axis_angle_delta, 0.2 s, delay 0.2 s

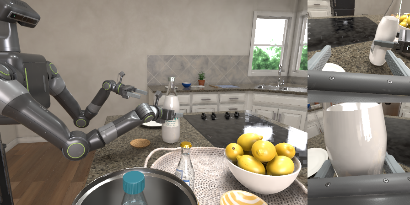R 754 11 1056, 75 63 -21, 64 -77 0, 81. L 614 184 1126, 88 -42 -21, -43 -91 0, 110. Camera 519 -894 1308, 15 97 -21, 99 -15 0

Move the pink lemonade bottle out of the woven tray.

right position: 0.0 -0.2 0.3; rotation: 0.22 -0.97 -0.08 0.1; gripper: 7.1
left position: -0.1 0.0 0.1; rotation: 0.63 -0.77 -0.02 0.1
